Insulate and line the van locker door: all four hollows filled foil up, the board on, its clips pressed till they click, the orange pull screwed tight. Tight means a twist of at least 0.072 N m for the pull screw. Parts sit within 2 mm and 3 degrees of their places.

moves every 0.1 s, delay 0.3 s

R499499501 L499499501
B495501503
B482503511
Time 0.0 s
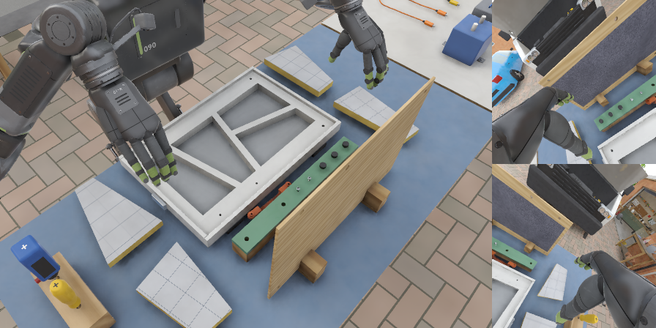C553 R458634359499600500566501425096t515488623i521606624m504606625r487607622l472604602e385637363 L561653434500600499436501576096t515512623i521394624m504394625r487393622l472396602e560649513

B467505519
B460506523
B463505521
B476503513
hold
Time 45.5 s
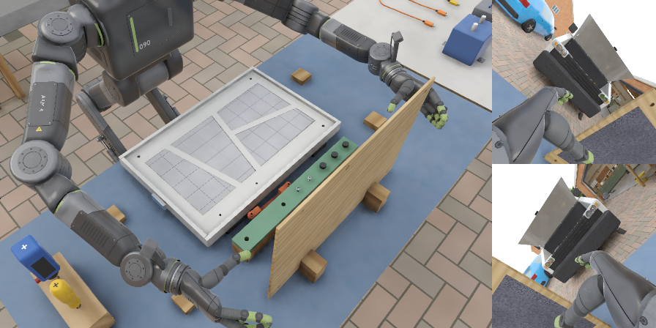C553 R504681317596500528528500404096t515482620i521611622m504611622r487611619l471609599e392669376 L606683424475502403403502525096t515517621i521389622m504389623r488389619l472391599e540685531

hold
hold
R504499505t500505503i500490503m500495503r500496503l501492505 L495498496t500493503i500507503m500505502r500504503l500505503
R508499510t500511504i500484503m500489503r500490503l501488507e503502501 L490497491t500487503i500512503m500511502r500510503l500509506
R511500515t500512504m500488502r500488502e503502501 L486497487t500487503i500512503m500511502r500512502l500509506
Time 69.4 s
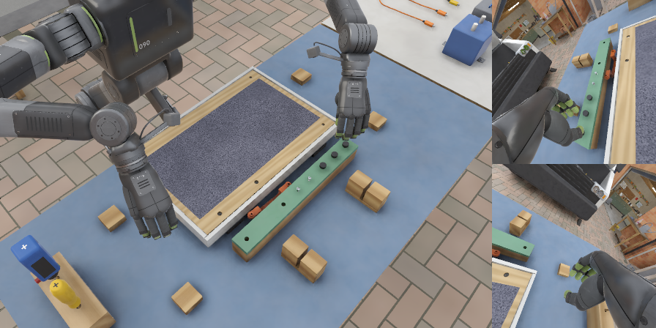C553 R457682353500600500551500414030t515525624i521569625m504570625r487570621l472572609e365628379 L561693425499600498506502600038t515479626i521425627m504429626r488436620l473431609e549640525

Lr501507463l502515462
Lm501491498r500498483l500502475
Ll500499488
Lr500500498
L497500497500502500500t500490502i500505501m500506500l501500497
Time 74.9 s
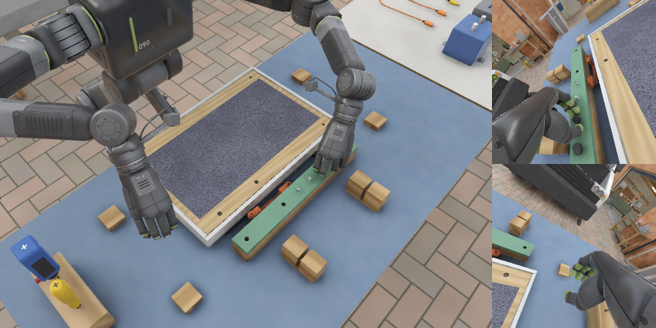C553 R457682353500600500551500414030t515525624i521569625m504570625r487570621l472572609e365628379 L552709407499600500543501590018t515469624i523436625m506438625r490459566l479461560e543652502

Lt500500499i500504500m500503500
Lt500495499i500501500m500502499
Lt501488496i499503498m500504497r500500498l500500498
Lt502481494i499506497m500507496r500500497l501500497
Li499507497m500508496r500500497
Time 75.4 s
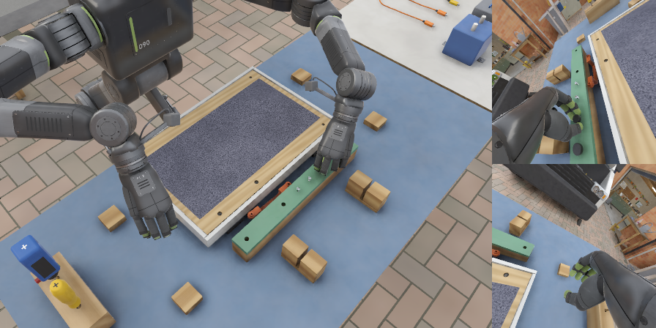C553 R457682353500600501551500414030t515525624i521569625m504570625r487570621l472572609e365628379 L552709407499600500543501590012t515468625i524440626m506442626r490459566l479461560e543652502

Li499508498r500500497l501499497
Lr500500497
Lr500500497l500500498
Lr500500497l500500498
hold
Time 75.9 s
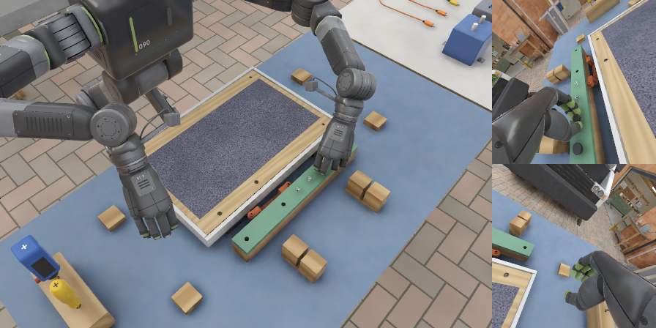C553 R457682353500600500551500414030t515525624i521569625m504570625r487570621l472572609e365628379 L552709407499600500543501590010t515466624i524440625m507443625r490460561l479460555e543652502

Lr500499497l500499498
L500493501
L500483501
L491478502r500499499l500499498
L477481504
L461487505
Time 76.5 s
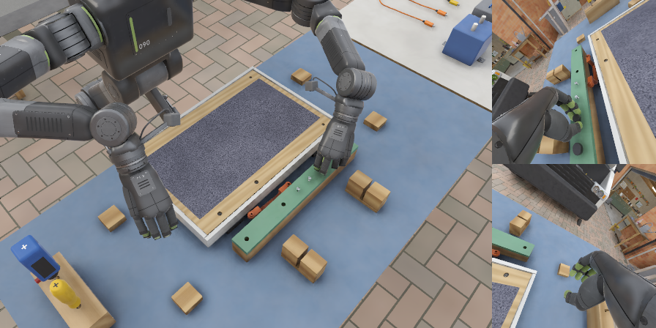C553 R457682353500600501551500414030t515525624i521569625m504570625r487570621l472572609e365628379 L552706407499600499543501590010t515466624i524440625m507443625r490459557l478459552e543650502

L447492505m499507497r499499499e503486509
L439497506500501500500e501483505
L436498507
L437500509
L437500509
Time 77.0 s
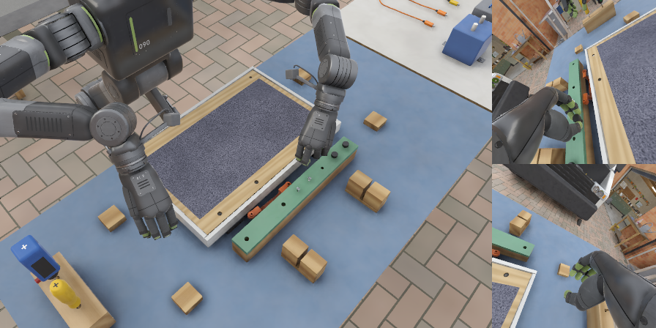C553 R457682353500600500551500414030t515525624i521569625m504570625r487570621l472572609e364627379 L533700408499600499543501590009t515466624i524440625m506443625r490458556l478458551e545643507

L438501509e492484484
L437501507
L437500506
L437499506
L438500506
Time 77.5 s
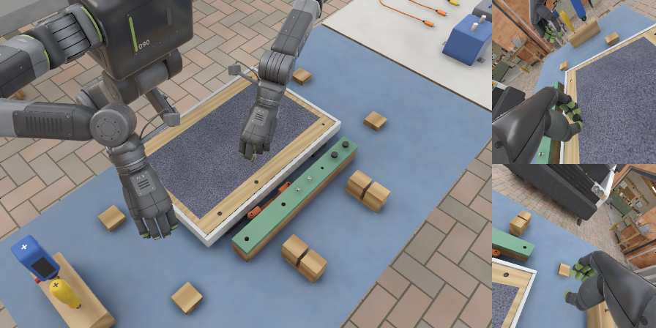C553 R457682353500600501551500414030t515525624i521569625m504570625r487570621l472572609e365628379 L498701412500600499544501590009t515465624i524440625m506443625r490457556l478458551e541634500

L437501506
L438501506e474499465
L437500507e470500464
L439498508e469504466
L442498508e470519468
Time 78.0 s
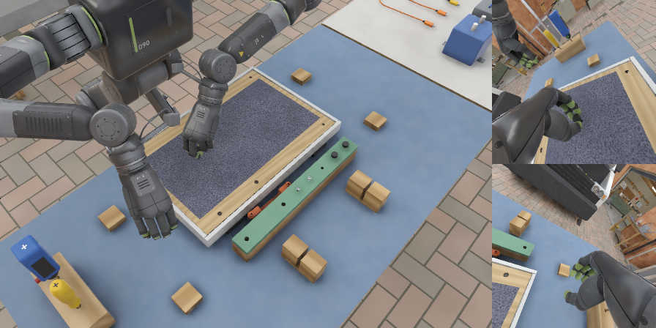C553 R457682353500600500551500414030t515525624i521569625m504570625r487570621l472572609e365628379 L464702415500600500544501590009t515465624i524440625m506443625r490457556l478458551e530632483

L452500506e474533473
L460502504i498509497e476538478
L473505503e482536486
L486509504e490533494
L496509503e497524499
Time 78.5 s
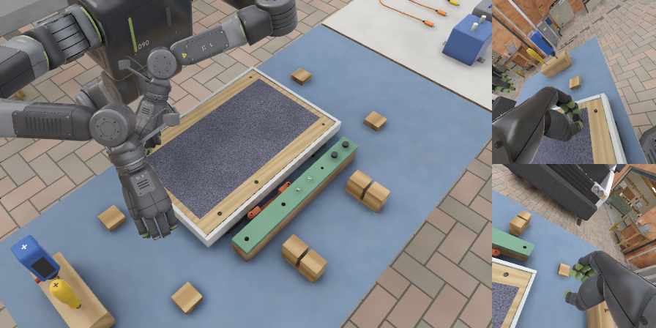C553 R457682353500600501551500414030t515525624i521569625m504570625r487570621l472572609e365628379 L434702418499600500544501590009t515465624i524440625m506443625r490457556l478458551e514643467

hold
hold
L500499502
hold
hold
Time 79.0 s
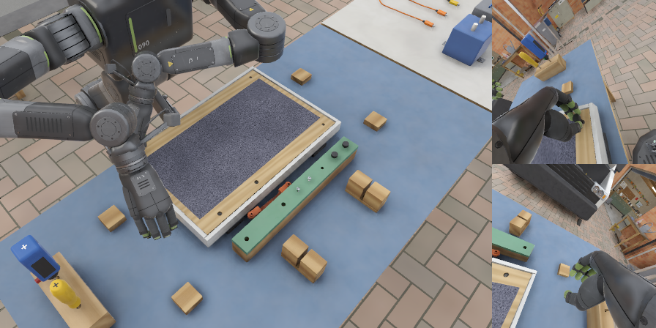C553 R457682353500600500551500414030t515525624i521569625m504570625r487570621l472572609e365628379 L428705419499600499544501590009t515465624i524440625m506443625r490457556l478458551e512653466

hold
L501499501e501505501
L501500502e500510501
L501501502e500512501
L501502502t500484495m500505498e499512501
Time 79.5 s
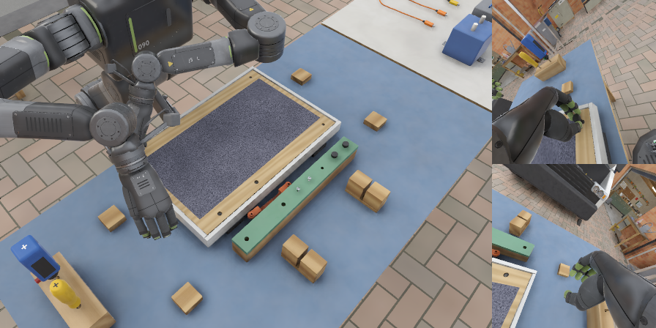C553 R457682353500600500551500414030t515525624i521569625m504570625r487570621l472572609e365628379 L428705419499600499544501590009t515465624i524440625m506443625r490457556l478458551e512654466

L500501502e499508501
L499501502
L500501502
L501502501
L501501501e499506501
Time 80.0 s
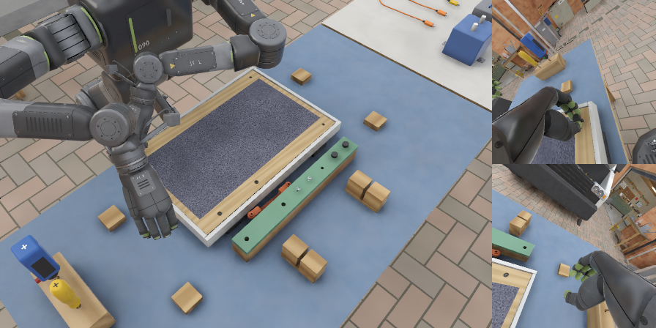C553 R457682353500600500551500414030t515525624i521569625m504570625r487570621l472572609e365628379 L429707419499600499544501590009t514465624i524440625m506442625r490457556l478458551e512659467

L500501501e498509501
Le498506500
hold
Lt502485495i498510496m500507497
hold
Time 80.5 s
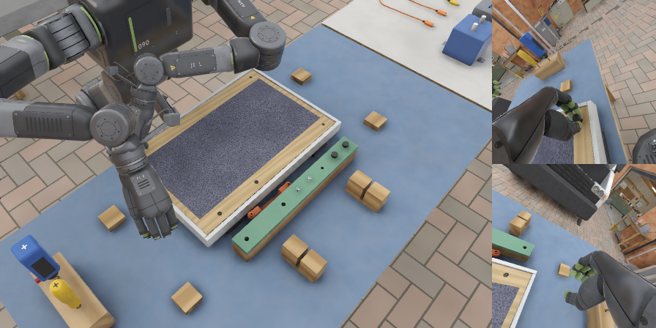C553 R457682353500600500551500414030t515525624i521569625m504570625r487570621l472572609e365627379 L429708419499600499544501590009t514465624i524440625m506442625r490457556l478458551e512661467

hold
L500501501
L500503501
L500503501
L500502501
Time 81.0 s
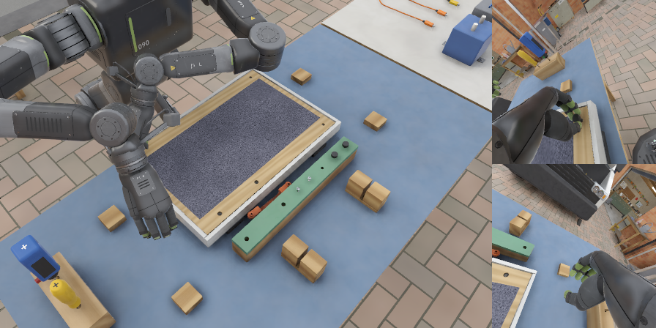C553 R457682353500600500551500414030t515525624i521569625m504570625r487570621l472572609e365627379 L429708419499600499544501590009t514465624i524440625m506443625r490457556l478458551e512662467

L500501501
hold
hold
Lt501492498i499505499m500503499
Lt501500500i500501500m500501500
Lt500501500i500499500m500499500
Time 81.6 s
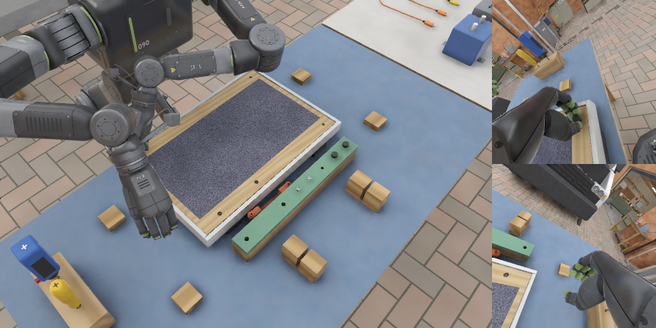C553 R457682353500600500551500414030t515525624i521569625m504570625r487570621l472572609e365628379 L429709419499600499544501590009t514465624i524440625m506443625r490457556l478458551e512662468

Lt500501500i500498500m500498500
Lt500501500i500498500m500497500
Lt500502500i500497500m500497500
Lt500508500i500491500m500490500r500500503l500501503
Li500492500r500501504
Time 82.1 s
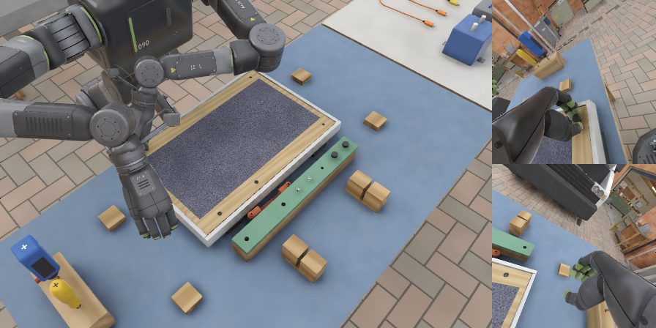C553 R457682353500600501551500414030t515525624i521569625m504570625r487570621l472572609e365628379 L429709419499600500544501590014t514468625i524437625m506440625r490457556l478458551e512663468

Li500496500r500502507l501502506
Ll501501503
Li500501500r500499503l500500503
Lr500500502l500500502
L500495501r500500502
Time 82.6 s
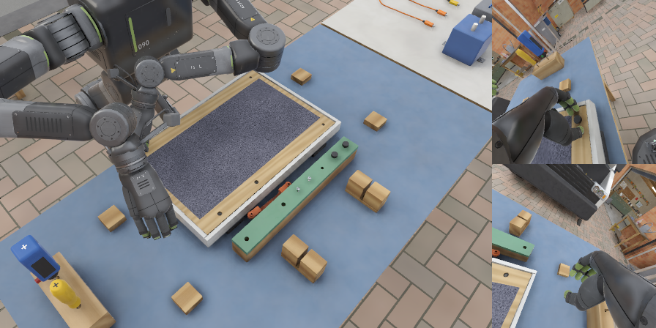C553 R457682353500600500551500414030t515525624i521569625m504570625r487570621l472572609e365628379 L429709419499600500544501590030t514475625i524430625m506430625r490459563l478460556e512663468

L500489501r500501502
L497487497t501500500m501500500l501500501
L493493490
L491499488
L494505491l500501501
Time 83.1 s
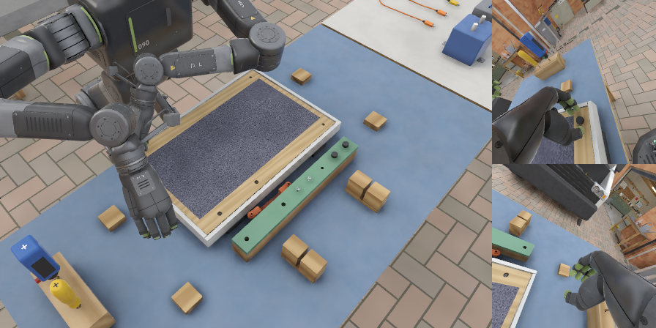C553 R457682353500600500551500414030t515525624i521569625m504570625r487570621l472572609e365627379 L428706418499600499543501590030t515475625i524431625m506430625r490460566l479460558e512661467

L498508497
L501509500
L502500501
L503487501
L511475500499501500500
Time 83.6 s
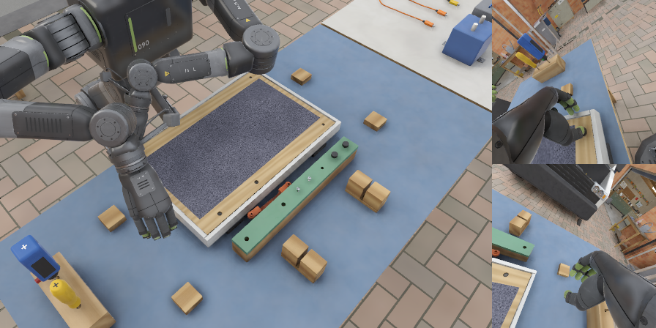C553 R457682353500600500551500414030t515525624i521569625m504570625r487570621l472572609e365627379 L426708414499600500544501590030t515475624i524431625m507430625r490460566l478461560e508662465

L526469501499502500500
L543477503500504500500e535478521
L556490504500505500500e542484531
L562498504500506500500e542495538
L564500504500506500500
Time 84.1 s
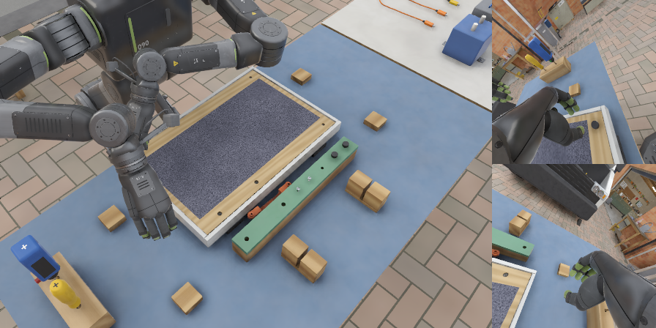C553 R457682353500600501551500414030t515525624i521569625m504570625r487570621l472572609e365628379 L440697414500600499547501588030t515475625i524431625m507430625r490460566l478461560e517655470

L563501503500506500500
L565501502500506500500
L565500501500506500500
L564501500500506500500
L564500500500506500500
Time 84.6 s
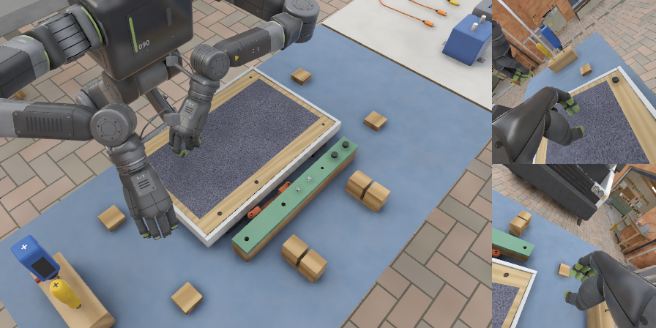C553 R457682353500600500551500414030t515525624i521569625m504570625r487570621l472572609e365628379 L471698415499600499556501583030t515475625i524431625m507430625r490460566l478461560e537655492

L564498501500507500500
L565498502500507499500
L566499503500506499500
L565501504500506499500e503500507
L563501505500506500500e501498502
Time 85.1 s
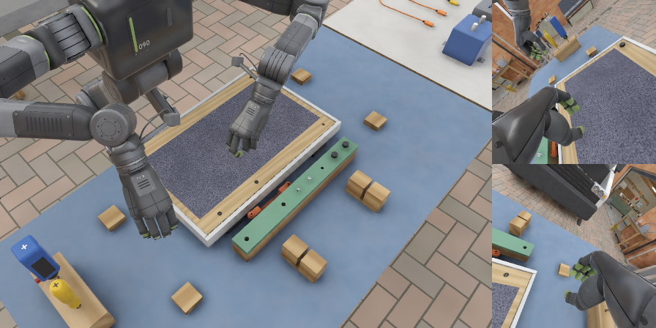C553 R457682353500600500551500414030t515525624i521569625m504570625r487570621l472572609e365628379 L510698414499600499566501575030t515475625i524431625m507430625r490460566l478461560e544657506

L562499504500506500500
L562497503500506499500
L559499502500506499500
L552501502500505499500
L542504502500504499500
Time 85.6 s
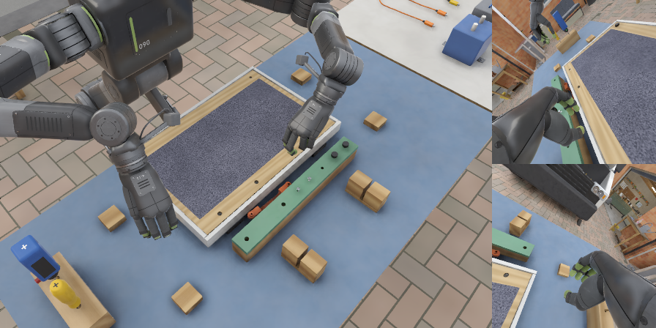C553 R457682353500600500551500414030t515525624i521569625m504570625r487570621l472572609e365628379 L545698415498600499574502567030t515475625i524431625m507430625r490460566l478461560e544657505

L525509502
L509513501
L502509501
L500502501500501499500
L500499501
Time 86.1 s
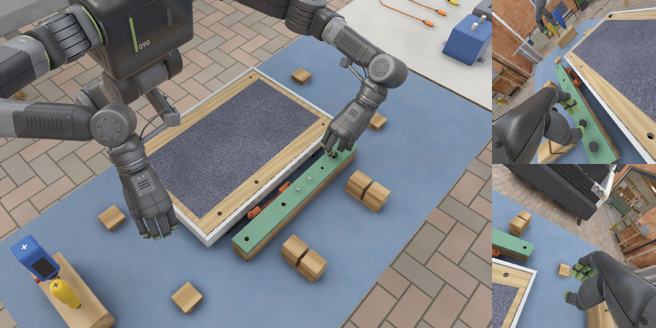C553 R457682353500600500551500414030t515525624i521569625m504570625r487570621l472572609e365628379 L560702416498600499577502564030t515475625i524431625m507430625r490460566l478461560e539655495

hold
hold
L499503500
L499507499
L499510500
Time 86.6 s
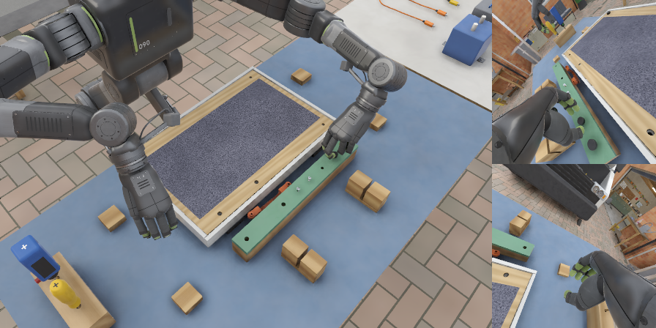C553 R457682353500600500551500414030t515525624i521569625m504570625r487570621l472572609e364628379 L560703415499600499578501563030t515475625i524431625m507430625r490460566l478461560e538655494

L499508501
L499506502
L500504502
L500503502
hold
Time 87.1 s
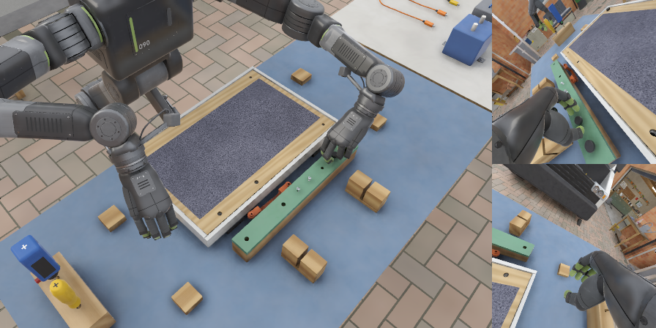C553 R457682353500600501551500414030t515525624i521569625m504570625r487570621l472572609e365628379 L560708415499600499578501563030t515475625i524431625m507430625r490460566l478461560e537658493

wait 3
Lt500495500i500505500m500505500
hold
Lt500495500i500505500m500505500
Lt500495500i500505500m500505500
Li500505500m500505500
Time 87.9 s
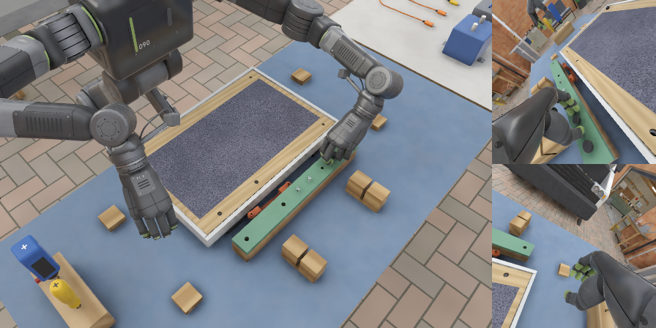C553 R457682353500600500551500414030t515525624i521569625m504570625r487570621l472572609e365628379 L560709415499600499578501563025t515473625i524433625m507433625r490460566l478461560e537658493

Lt499495500i500506500m500505500
Lt499500500i500506500m500505500
Lt500498500i500502500m500501500
Lt501491497i499503498m499503498r500500499l501500499
L500500501t502483495i498504498m499505497r500500497l501500497
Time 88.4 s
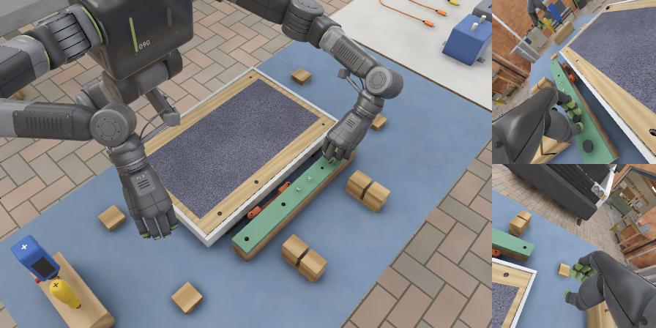C553 R457682353500600500551500414030t515525624i521569625m504570625r487570621l472572609e365628379 L560709415499600499578501563013t515468625i524441626m507440626r490460566l478461560e537658493

Lt502480493i498507497m499508496
Lt502482494i498508497r500500497l501500497
Li498509497r500500497l501499497
Lt501483494
Lr500500497l500500498
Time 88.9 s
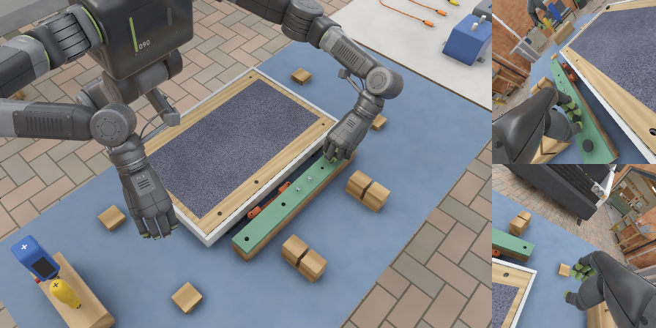C553 R457682353500600500551500414030t515525624i521569625m504570625r487570621l472572609e365628379 L560709415499600499578501563010t516466624i524441625m506441625r490460563l479461556e537658493

Lt500488496i499506498m500505498l500500498
Lr500499497l500500498
Ll500499498
Lr500499498
L499493501
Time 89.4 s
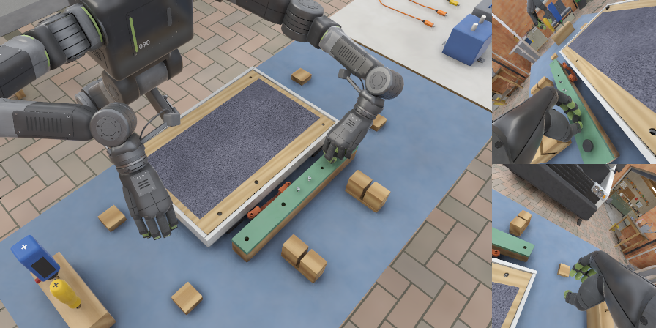C553 R457682353500600500551500414030t515525624i521569625m504570625r487570621l472572609e365628379 L560709415499600499578501563010t515466624i523441625m506441625r490460559l479460553e537658493

L499483501
L495478508r500499499l500499499e510491515
L488482521
L482489533t501487496i499507498m500506498r500498499
L475495542t501485495m500507497
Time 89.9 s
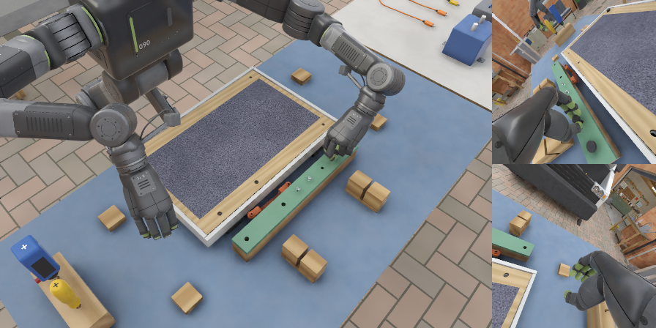C553 R457682353500600501551500414030t515525624i521569625m504570625r487570621l472572609e364628379 L558702417499600499578501563010t515466624i523441625m506441625r490458556l478459551e539656496

L471499546t501484495i499508497
L466501549t501483494i498509497m500508496e509505559
L463501551e505501558
L462499554e501499557
L463498555501499501500e497498556
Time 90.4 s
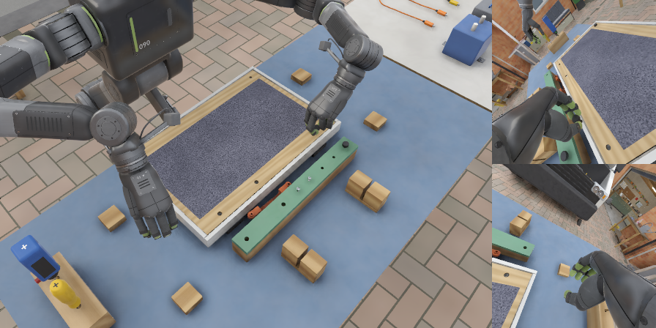C553 R457682353500600501551500414030t515525624i521569625m504570625r487570621l472572609e364628379 L543701440500600499578501563009t515466624i524442625m506441625r490457556l478459551e548659526

L464498554e493496554
L463499553e489494552
L463500554e485492553
L463501555e481488553
L464500554
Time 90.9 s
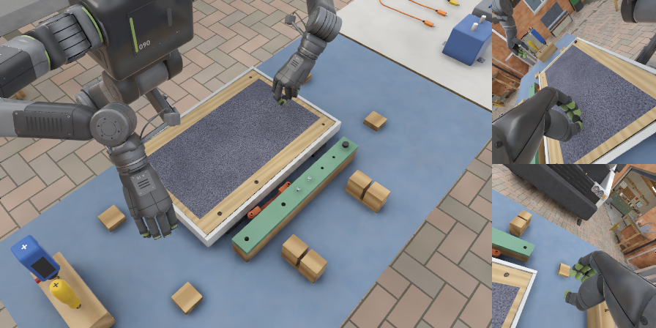C553 R457682353500600500551500414030t515525624i521569625m504570625r487570621l472572609e365628379 L523700469500600499577501564010t515466624i523442625m506441625r490457556l478459551e546657557

L468499550
L474501541
L482504529
L491510516
L498513506
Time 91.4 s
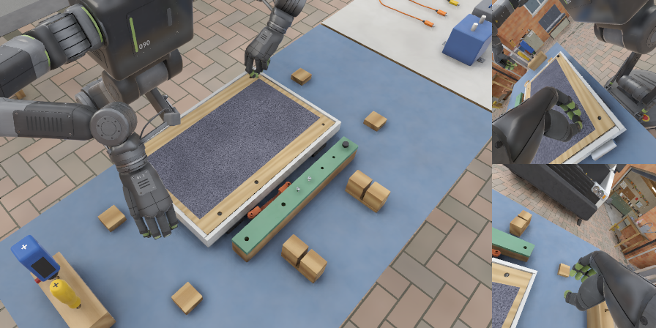C553 R457682353500600500551500414030t515525624i521569625m504570625r487570621l472572609e365628379 L507701493500600499577501564010t515466624i523442625m506441625r490457556l478459551e533650584

L500508502
hold
hold
hold
hold
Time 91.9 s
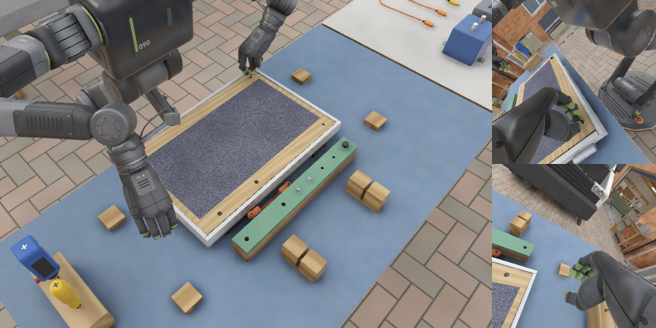C553 R457682353500600500551500414030t515525624i521569625m504570625r487570621l472572609e365628379 L505705497499600500577501564010t515466624i523442625m506441625r490457556l478459551e530648588

hold
L500500499
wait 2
L500500500
L500501500
L500502500
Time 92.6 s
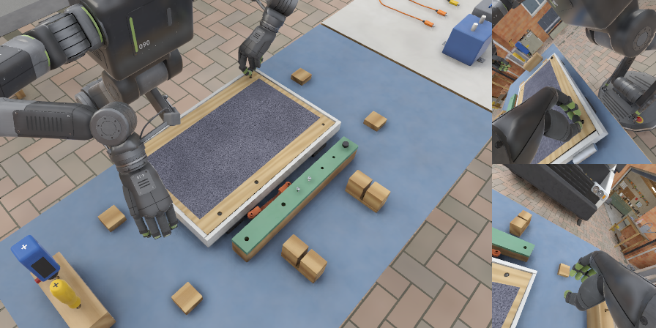C553 R457682353500600500551500414030t515525624i521569625m504570625r487570621l472572609e365628379 L505705497499600500577501564010t515466624i523442625m506441625r490457556l478459551e530649587

L500502500
L500502500
L500502499
L500502499
L500502500
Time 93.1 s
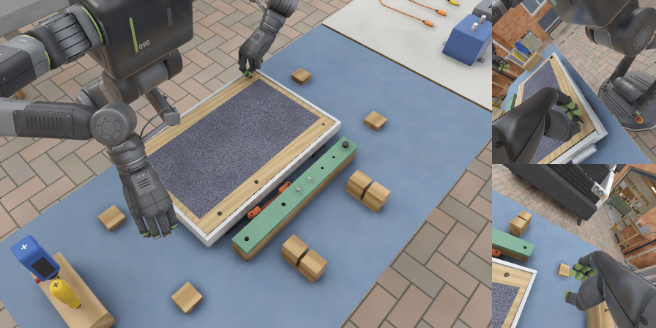C553 R457682353500600500551500414030t515525624i521569625m504570625r487570621l472572609e365628379 L505706497499600500577501564010t515466624i523442625m506441625r490457556l478459551e531649587

L500502500
hold
L499501500
hold
hold
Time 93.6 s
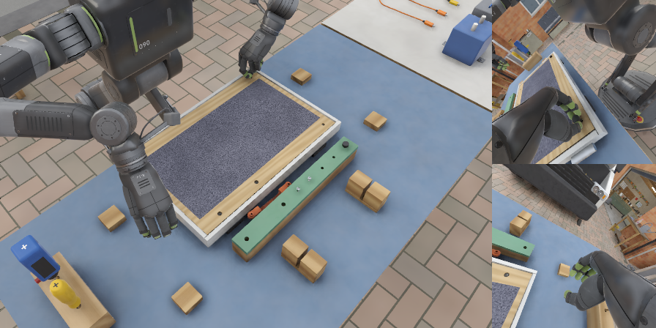C553 R457682353500600500551500414030t515525624i521569625m504570625r487570621l472572609e365628379 L505708497499600500577501564010t515466624i523442625m506441625r490457556l478459551e531649587

hold
Lt500484495m500507497
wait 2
L500501501
L500502501
L500503501
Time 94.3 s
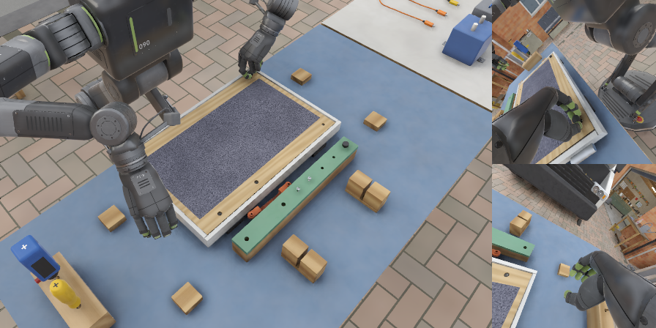C553 R457682353500600500551500414030t515525624i521569625m504570625r487570621l472572609e365628379 L505708497499600500577501564010t514466624i523442625m506441625r490457556l478459551e531649587

L500503501
hold
hold
hold
Lt500491498i499504499m500504499
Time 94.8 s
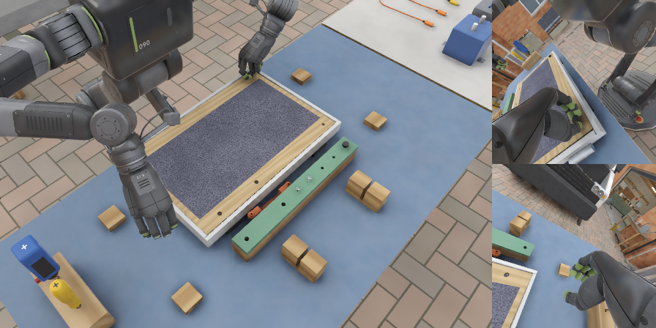C553 R457682353500600500551500414030t515525624i521569625m504570625r487570621l472572609e365628379 L505710497499600500577501564010t514466624i523442625m506441625r490457556l478459551e531649587

Lt500500499i500501500m500501500
Lt500501500i500499500m500499500
Lt500501500i500498500m500498500
Lt500501500i500498500m500498500
Lt500502500i500497500m500497500
Lt501507500i500491500m500492500r500502504l501502502
